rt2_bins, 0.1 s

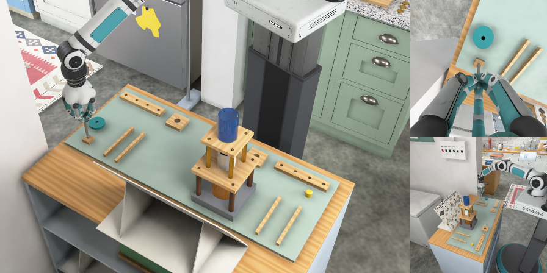R 748 -172 126, 0 0 -100, 23 97 0, 3, tips 0 -10 147, 9 -3 147, 5 8 148, -6 8 146, -10 -3 146. Base. Camera 1360 1018 1333, -50 -50 -71, -72 69 2

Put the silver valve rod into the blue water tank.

0 128 128 130 128 128 128 255 128 128 128 128 128 128 128 128 128 128 128 128 128 128 128 128 128 128
